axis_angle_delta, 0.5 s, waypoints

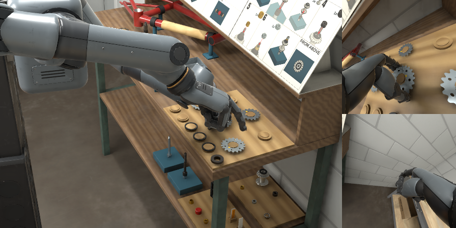R 378 -389 363, 9 -3 -100, 94 -34 9, 0, tips 35 77 95, 30 110 121, 6 40 65, -13 38 60. L 558 120 26, -2 -1 -100, -75 -66 3, 82, tips 17 0 124, 28 -100 126, 6 -97 124, -13 -41 57. Base. Camera 53 -1368 1094, 19 81 -56, 97 -22 0

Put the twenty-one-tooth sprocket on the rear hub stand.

right position: 0.0 0.1 0.1; rotation: -0.21 -0.11 0.97 0.6; thumb: 0.0 0.0 0.0; index: 0.0 -0.1 0.0; middle: 0.0 0.0 0.0; ring: 0.0 0.0 0.0
left position: 0.0 0.1 0.2; rotation: 0.18 -0.98 0.07 0.5; gripper: 6.5; thumb: 0.0 -0.9 0.0; index: 0.0 0.1 0.1; middle: 0.0 0.4 0.1; ring: 0.0 0.0 0.0
base: 0.0 0.0 0.0
